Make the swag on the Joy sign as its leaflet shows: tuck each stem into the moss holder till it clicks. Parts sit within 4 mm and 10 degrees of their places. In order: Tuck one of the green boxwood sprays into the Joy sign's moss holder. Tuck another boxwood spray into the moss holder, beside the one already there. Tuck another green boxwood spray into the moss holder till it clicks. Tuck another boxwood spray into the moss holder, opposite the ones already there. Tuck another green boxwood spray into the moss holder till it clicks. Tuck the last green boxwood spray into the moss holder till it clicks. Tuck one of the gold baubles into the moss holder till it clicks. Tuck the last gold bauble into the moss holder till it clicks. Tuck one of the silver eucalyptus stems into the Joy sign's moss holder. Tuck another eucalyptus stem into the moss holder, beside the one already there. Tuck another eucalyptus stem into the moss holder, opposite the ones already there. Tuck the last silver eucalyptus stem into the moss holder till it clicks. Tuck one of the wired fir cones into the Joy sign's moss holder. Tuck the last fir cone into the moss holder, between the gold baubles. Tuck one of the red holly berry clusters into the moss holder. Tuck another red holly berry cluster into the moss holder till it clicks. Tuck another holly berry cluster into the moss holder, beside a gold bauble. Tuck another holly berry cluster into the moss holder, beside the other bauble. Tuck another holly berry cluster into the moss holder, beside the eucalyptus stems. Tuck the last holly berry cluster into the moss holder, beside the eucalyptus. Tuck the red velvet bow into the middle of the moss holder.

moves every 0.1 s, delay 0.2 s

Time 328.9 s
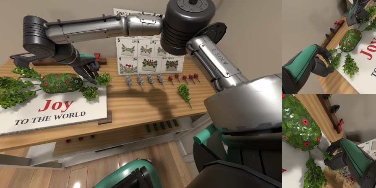C549 R458578329544590494479516596017t516532624i523564625m506564625r490543556l478542551e526513316 L390559302502600508482509402022t515472624i524435626m506435625r490460566l478461560e383526193 E470536

hold
R499499500
hold
R500500499
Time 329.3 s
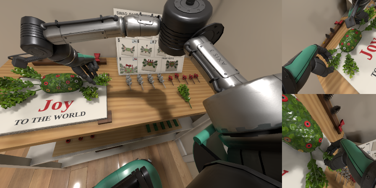C549 R457578329544590494479516596017t516532624i523564625m506564625r490543556l478542551e526514315 L390559302502600508482509402022t515472624i524435626m506435625r490460566l478461560e383526193 E470536

hold
hold
hold
R497500500
R494501499
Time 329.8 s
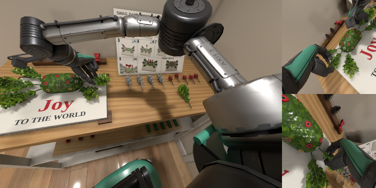C549 R457578329544590494479516596017t516532624i523564625m506564625r490543556l478542551e525514315 L390559302502600508482509402022t515472624i524435626m506435625r490460566l478461560e383526193 E470536

R493501499
R495500499
R496500499
R497500499
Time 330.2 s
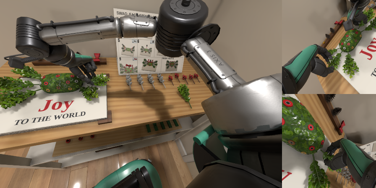C549 R455579328544590494479517596017t516532624i523564625m506564625r490543556l478542551e523514314 L390559302502600508482509402022t515472624i524435626m506435625r490460566l478461560e383526193 E470536

R497500499
Rt502511497i499492498m500497499
Rt502513496i499491497m500496498
Rt503514496m500495498
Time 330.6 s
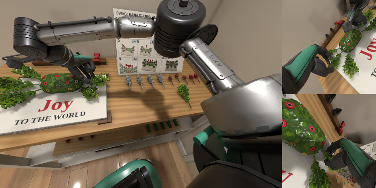C549 R454579328544590494479516596016t514532624i523563624m507564625r490543556l478542551e522515314 L390559302502600508482509402022t515472624i524435626m506435625r490460566l478461560e382526193 E470536

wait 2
R500499500
Rt503510497i499493498m500497499
R500499500t501503499i500498499m500499499
Rt499500500i500501500m500501500
Rt500499500i500501500m500501500
Rt500498500i500502500m500502500
Rt500498500i500502500m500503500
